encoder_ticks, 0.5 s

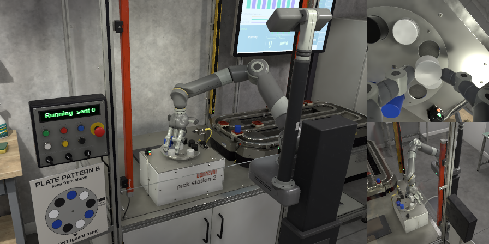R joints 7 50 60 91 -68 79 -90, 564 316 1053, 0 0 -100, -65 76 0, 35, tips 0 -30 176, 30 98 175, 0 28 178, -30 98 175. Torso joints 838. Base. Camera -949 1052 1833, 83 -42 -36, -44 -90 3
2126,2613,2727,3081,1273,2945,1022,35,0,-30,176,30,98,175,0,28,178,-30,98,175,838,0,0,2048

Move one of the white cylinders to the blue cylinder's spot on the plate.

2048,2654,2667,2947,1279,2991,1137,20,0,-21,174,30,96,176,0,14,174,-30,96,176,838,0,0,2048
